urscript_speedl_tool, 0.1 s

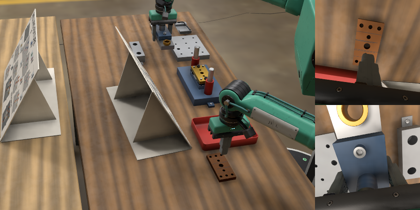R 61 861 1612, 0 100 0, -97 0 -24, 56. L 250 879 937, 0 100 0, -97 0 -26, 0. Camera 958, 3 61 79, 100 -5 0

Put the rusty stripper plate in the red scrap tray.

speedl(in_tool([0.000, 0.000, 0.000, 0.00, 0.00, 0.00]), a=5) # right
rq_move(149) # right
speedl(in_tool([-0.004, 0.000, 0.014, 0.00, 0.00, 0.00]), a=5) # left
rq_move(255) # left
